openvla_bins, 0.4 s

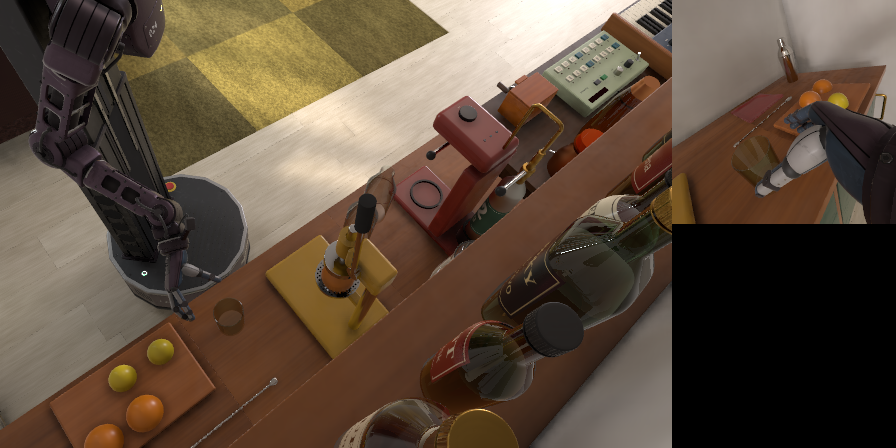R -287 160 1047, 69 64 34, -46 75 -47, 81, tips 13 -10 103, 18 89 104, 3 90 105, -11 90 102, -24 88 86. Camera 1127, 12 -46 -88

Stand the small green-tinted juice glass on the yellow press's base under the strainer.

162 159 148 125 135 124 255 128 128 128 128 128 128 128 128 128 128 128 128 128 128 128
